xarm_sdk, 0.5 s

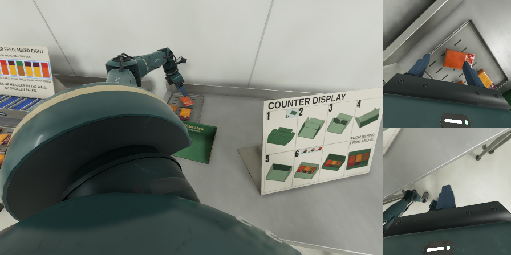R 433 -198 113, 30 22 -93, 58 -81 0, 0. L 409 731 64, 35 -3 -94, -6 -100 1, 79. Base. Head 59 44. Camera 72 70 492, 37 61 -70, 85 -52 0
right.set_servo_cartesian([432.6, -197.8, 112.7, 180.0, -21.9, 35.6])
right.set_gripper_position(0)
left.set_servo_cartesian([409.0, 730.6, 63.8, 179.3, -20.6, -2.9])
left.set_gripper_position(614)
base.move(0.0, 0.0, 0.0)
head.move(58.6, 44.0)

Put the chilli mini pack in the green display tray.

right.set_gripper_position(6)
left.set_servo_cartesian([409.5, 711.6, 57.2, 179.6, -20.1, -2.5])
base.move(0.1, 0.0, 0.0)
